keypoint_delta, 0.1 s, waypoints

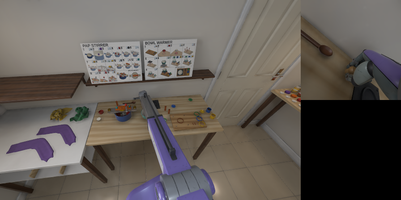R -82 873 891, 5 100 1, -10 0 99, 10, tips 15 36 122, 24 63 123, 6 59 123, -8 31 75, -18 32 67. Base. Camera 892, 0 69 73, 100 0 0

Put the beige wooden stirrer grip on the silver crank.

R500478500498499509500500489t501507497i499498500m500496498r500499496l502499495 B500500500
